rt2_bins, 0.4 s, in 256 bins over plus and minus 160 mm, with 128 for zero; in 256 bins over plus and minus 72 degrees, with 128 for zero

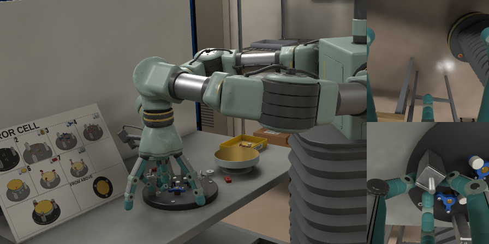R 571 -143 53, 0 0 -100, -93 -38 0, 24, tips 0 -20 146, 17 10 146, -17 10 146. L 535 285 213, 0 0 -100, 0 -100 0, 142, tips 0 82 147, 71 -41 147, -71 -41 147. Base. Camera 491 1294 647, 0 -96 -27, -100 2 -6

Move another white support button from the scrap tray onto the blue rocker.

0 128 128 126 128 128 128 213 128 128 128 128 128 128 128 128 128 128 128 128 128 128 128 0 128 128 128 128 128 128 128 128 128 128 128 128
